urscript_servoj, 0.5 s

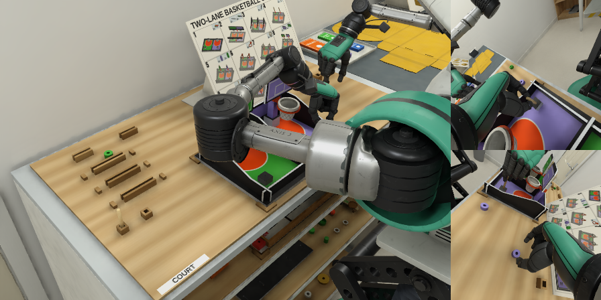R joints 68 66 -62 80 115 -81 -71, 490 -336 71, -7 1 -100, 17 99 0, 25, tips 15 19 125, 15 75 126, 6 43 74, -10 40 66, -21 39 59. L joints 89 20 -91 93 115 -60 -49, 370 -111 81, -9 -4 -99, 41 91 -7, 0, tips 15 -36 124, 16 -58 125, 7 -45 64, -10 -42 57, -22 -41 51. Torso joints 257. Base. Camera -109 700 707, 57 -54 -62, -69 -72 0
servoj([1.1884, 1.1557, -1.0812, 1.3992, 2.0030, -1.4067, -1.2317]) # right
rq_move(189) # right
set_thumb([0.015, 0.019, 0.125]) # right
set_index([0.015, 0.075, 0.126]) # right
set_middle([0.006, 0.043, 0.074]) # right
set_ring([-0.010, 0.040, 0.066]) # right
set_little([-0.021, 0.039, 0.059]) # right
servoj([1.5472, 0.3429, -1.5832, 1.6254, 2.0135, -1.0458, -0.8542]) # left
rq_move(254) # left
set_thumb([0.015, -0.036, 0.124]) # left
set_index([0.016, -0.058, 0.125]) # left
set_middle([0.007, -0.045, 0.064]) # left
set_ring([-0.010, -0.042, 0.057]) # left
set_little([-0.022, -0.041, 0.051]) # left
set_torso([0.257])
set_base([0.000, 0.000, 0.0000])

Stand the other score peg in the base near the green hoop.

rq_move(190) # right
set_ring([-0.010, 0.041, 0.065]) # right
rq_move(223) # left
set_thumb([0.015, -0.028, 0.124]) # left
set_index([0.015, -0.066, 0.125]) # left
set_middle([0.007, -0.042, 0.071]) # left
set_ring([-0.010, -0.040, 0.065]) # left
set_little([-0.021, -0.039, 0.057]) # left
